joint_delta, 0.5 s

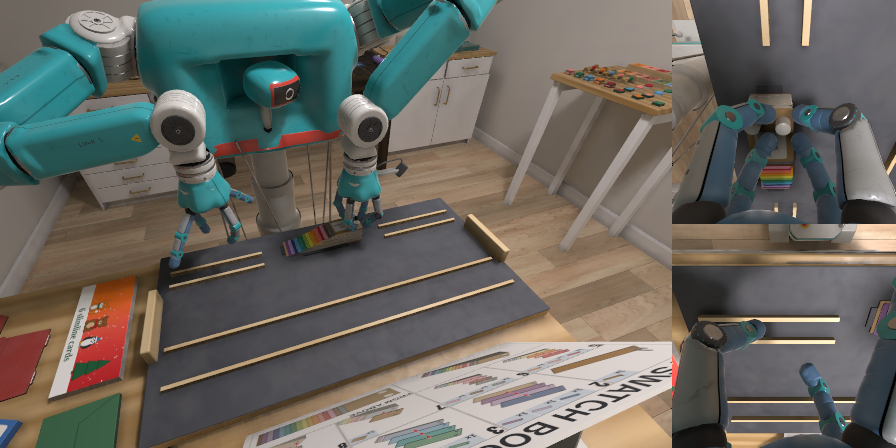R joints 66 46 -64 124 79 -96 44, 345 -143 102, 0 0 -100, 71 71 0, 45, tips 0 -29 123, 96 0 108, 0 29 123, -96 0 108. L joints 112 38 -120 118 -82 45 134, 361 127 71, 0 0 -100, 71 70 0, 23, tips 0 19 122, 18 0 123, 0 -18 122, -18 0 122. Torso joints 479. Base. Camera 825 -70 495, -72 23 -65, 31 95 -1

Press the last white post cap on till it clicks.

R500499500500499500501501t500500500i500500500m500501499r500500500 L536569510539537530456501t500500501i501500501m500499501r499500501 B500500500
